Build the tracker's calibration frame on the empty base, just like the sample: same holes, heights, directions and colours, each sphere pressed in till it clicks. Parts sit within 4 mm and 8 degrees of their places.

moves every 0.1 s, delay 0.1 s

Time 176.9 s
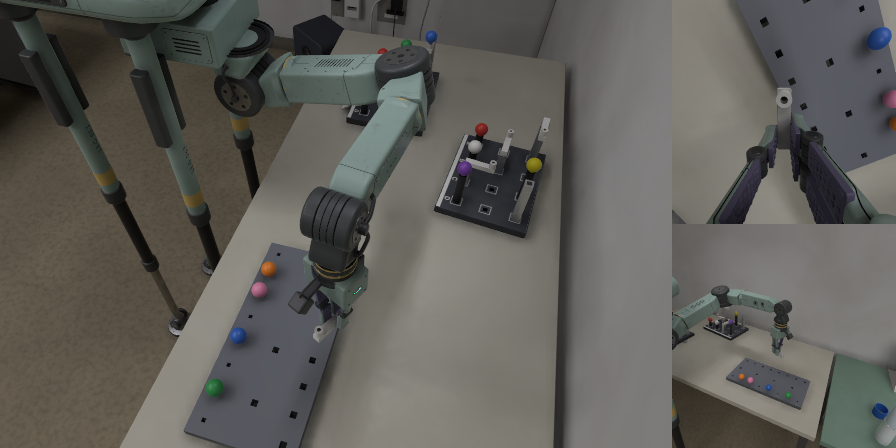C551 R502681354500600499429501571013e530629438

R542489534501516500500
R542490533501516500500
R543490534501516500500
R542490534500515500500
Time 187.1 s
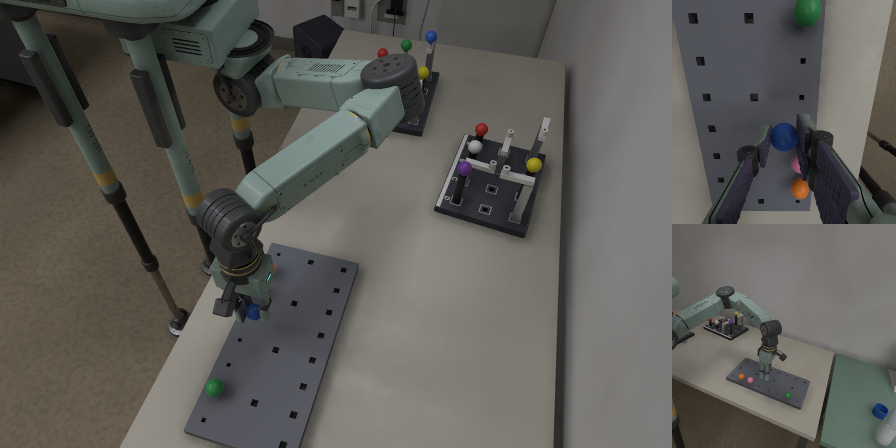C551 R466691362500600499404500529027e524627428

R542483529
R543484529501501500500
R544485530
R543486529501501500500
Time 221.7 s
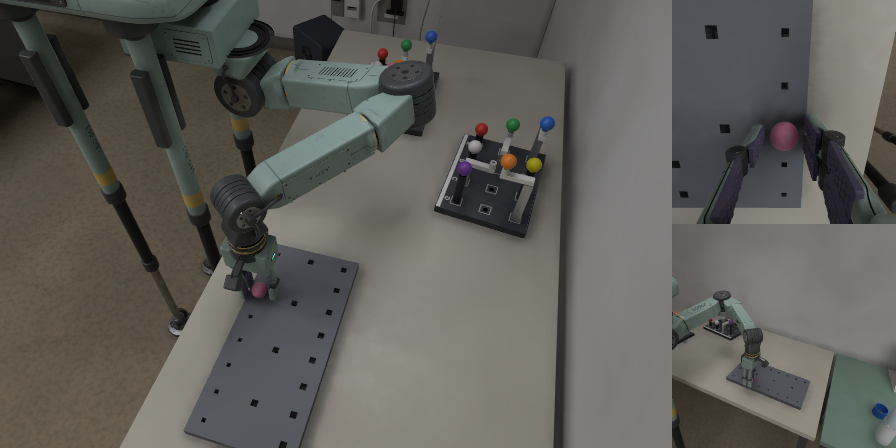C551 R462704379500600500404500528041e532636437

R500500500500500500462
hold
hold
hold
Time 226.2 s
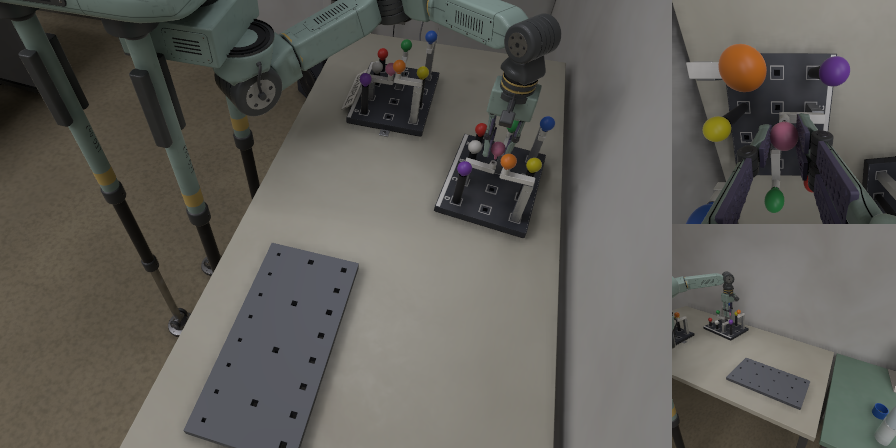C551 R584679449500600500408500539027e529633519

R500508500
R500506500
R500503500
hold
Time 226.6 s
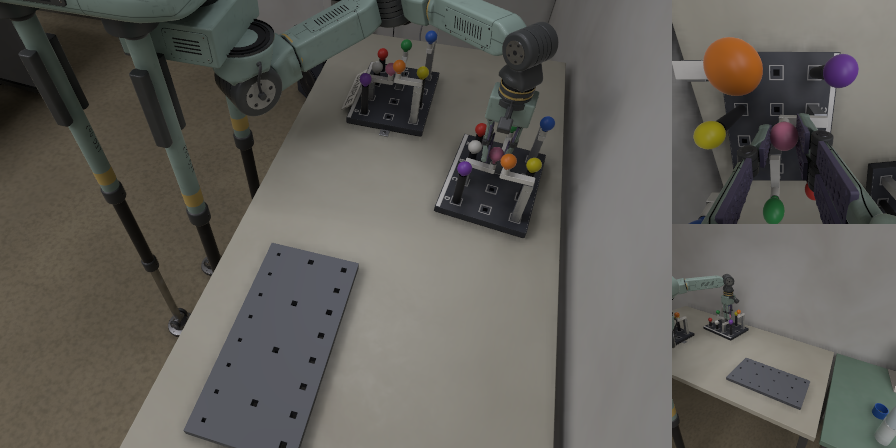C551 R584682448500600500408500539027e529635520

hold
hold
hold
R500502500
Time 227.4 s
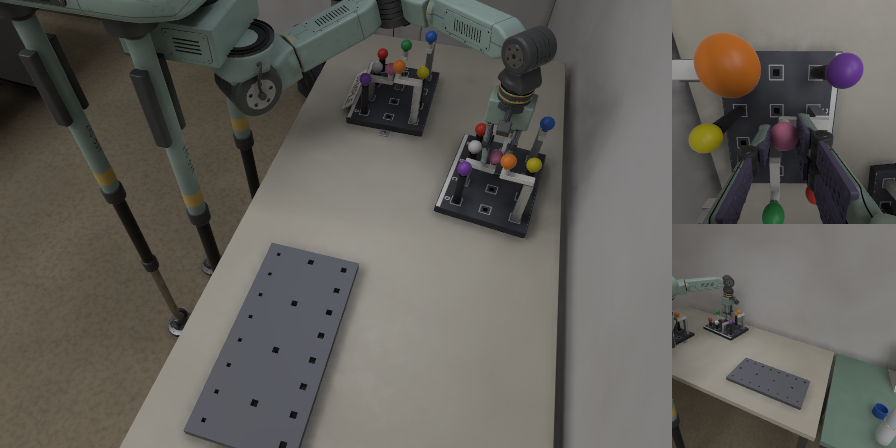C551 R584684448500600500408500539027e529636520

hold
hold
R498501501
R496499501
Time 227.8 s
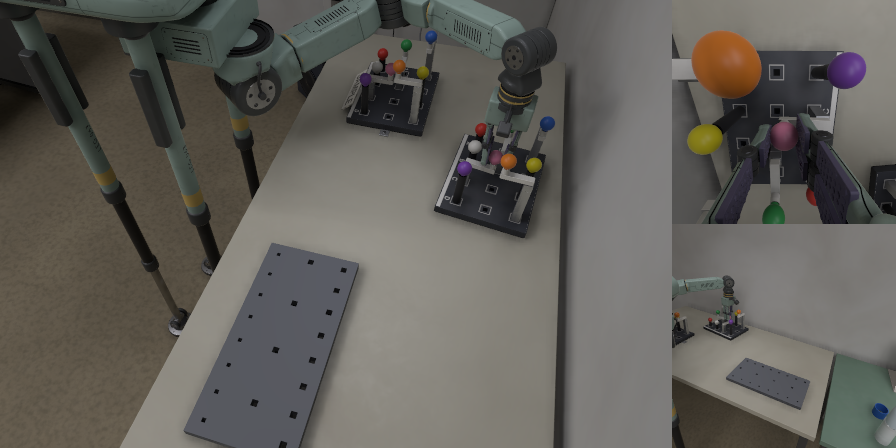C551 R584684448500600500408500539027e530636520

R497498501
R499499501500500501517
R500500500
hold
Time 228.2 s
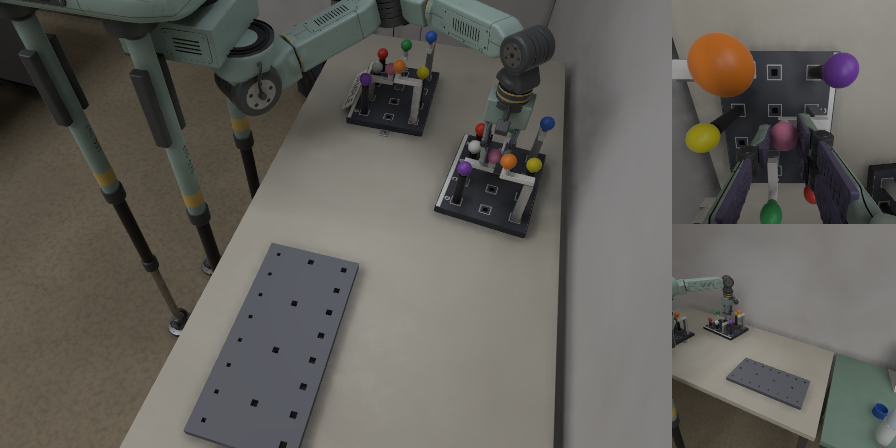C551 R583683449500600500408500539030e529636520

hold
hold
hold
R500498500
R500491500
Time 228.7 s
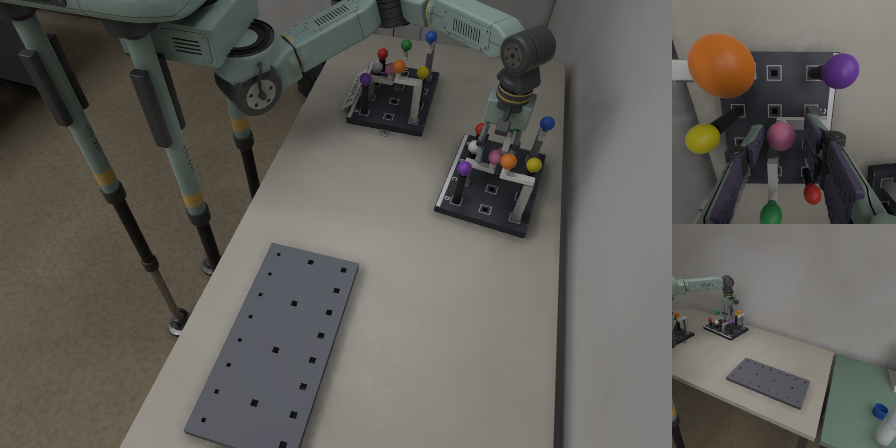C551 R583683449500600500408500539044e529636520

R499481500
R497469499
R494459498
R491453496
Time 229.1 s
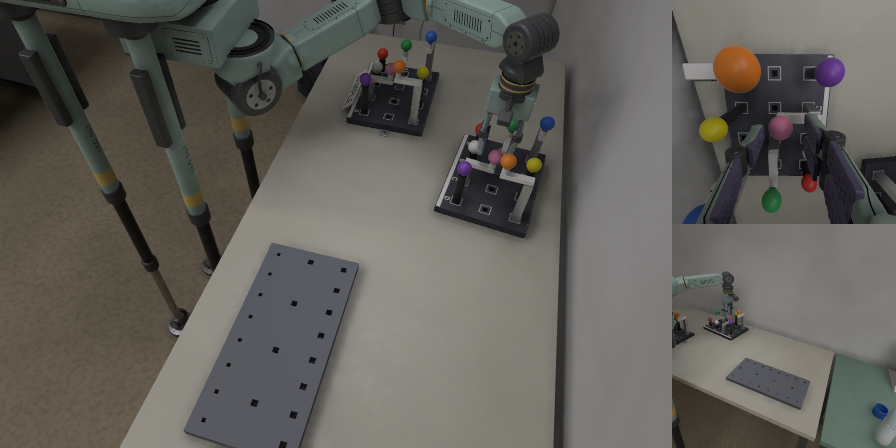C551 R583675449500600500408500539044e529632519

R489450495500500500516
R488449494
R488450495
R488456495
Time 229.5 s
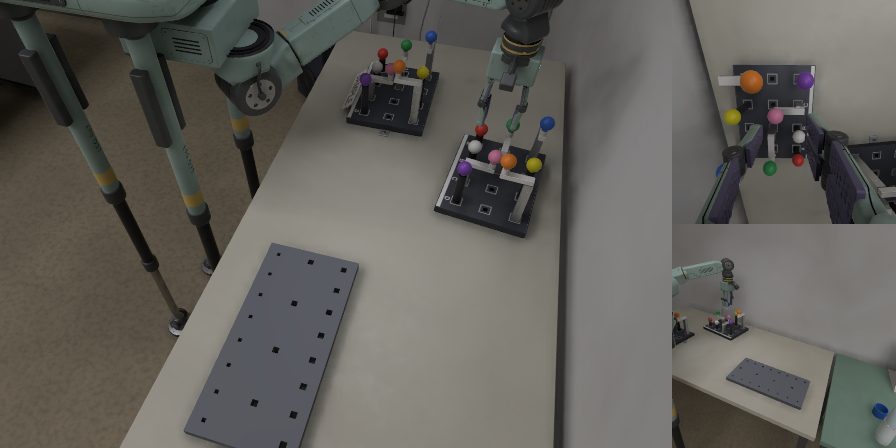C551 R578654447500600499408500539051e526622516

R489466496
R492478496
R493490497
R496504498
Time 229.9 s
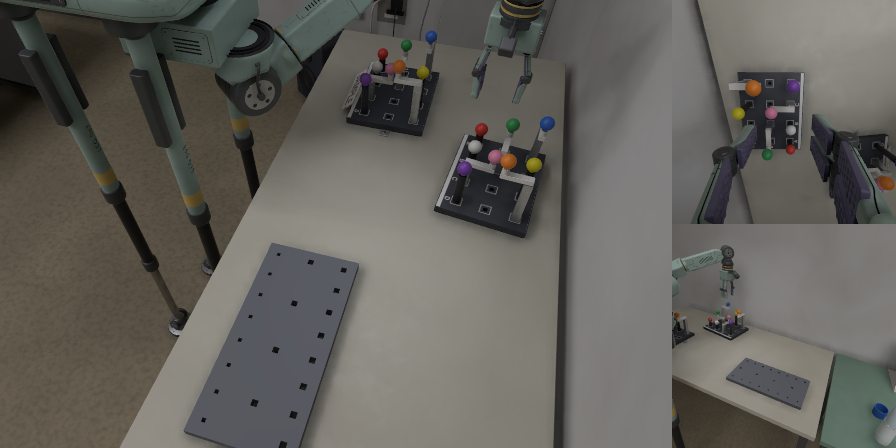C551 R573639445500600499408500539060e524614512

R499513500
R500511500
R500504500
hold
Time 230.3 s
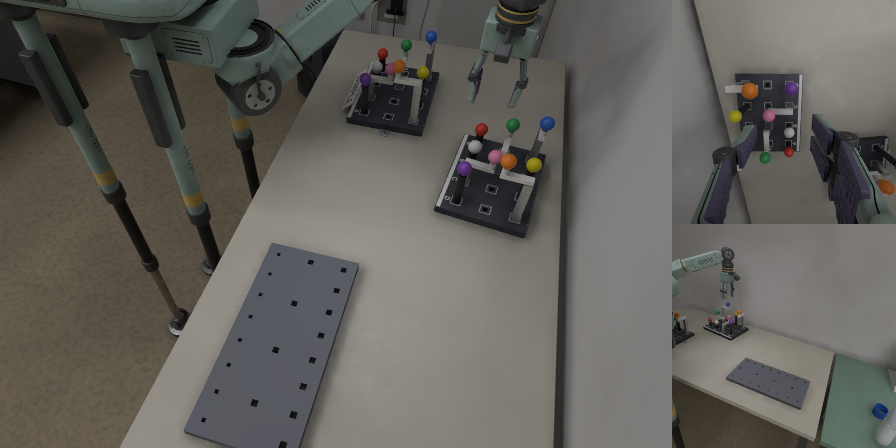C551 R572642444500600500408500539060e524615513

hold
hold
hold
hold
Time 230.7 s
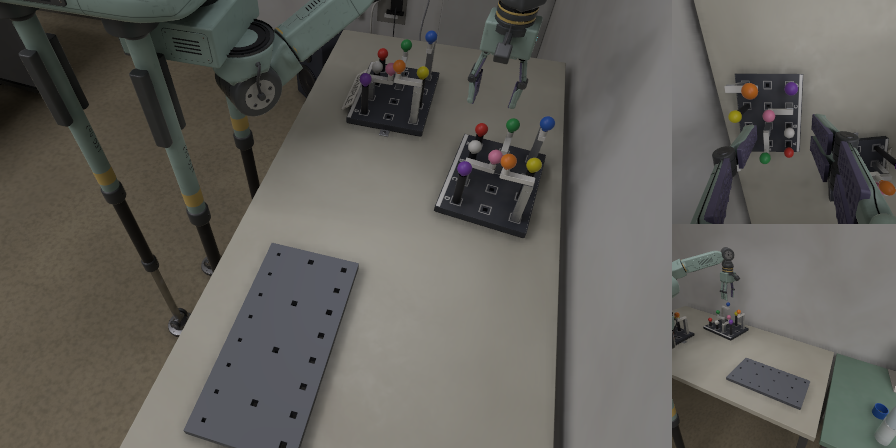C551 R572642444500600500408500539060e524615513

hold
hold
hold
hold
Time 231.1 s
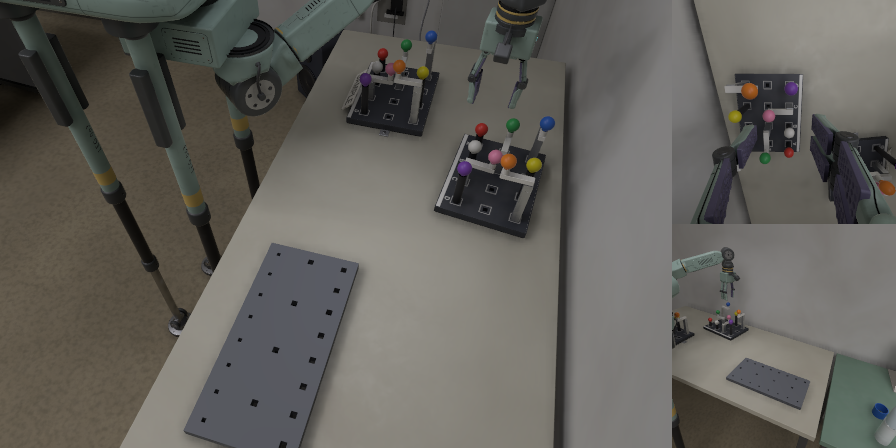C551 R572642444500600500408500539060e524615513

done
